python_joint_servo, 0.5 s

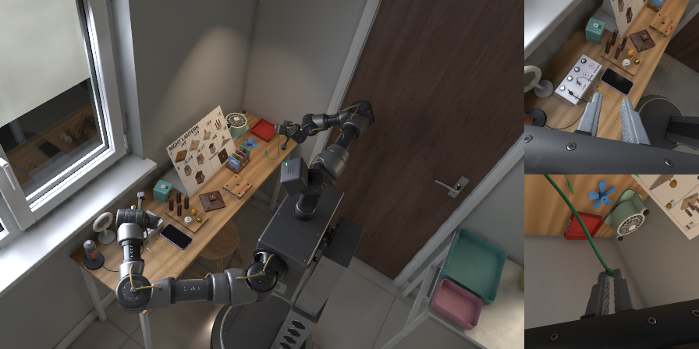R joints 30 107 -59 127 -22 -51 -29, 404 -659 302, 63 -52 -57, 74 63 24, 8. L joints 91 43 -80 100 -66 14 77, 572 165 352, 14 -58 -81, -97 -25 1, 27. Torso joints 790. Base. Camera -43 867 1744, 19 -63 -76, -88 -46 15
right.servo_j([0.520, 1.865, -1.037, 2.213, -0.391, -0.883, -0.500])
right.gripper.move(0.008)
left.servo_j([1.596, 0.750, -1.394, 1.748, -1.145, 0.240, 1.337])
left.gripper.move(0.027)
torso.move(0.790)
base.move(0.000, 0.000, 0.000)

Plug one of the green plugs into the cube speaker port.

right.servo_j([0.613, 2.013, -0.970, 2.275, -0.378, -0.675, -0.440])
right.gripper.move(0.004)
left.servo_j([1.597, 0.750, -1.393, 1.748, -1.146, 0.241, 1.337])
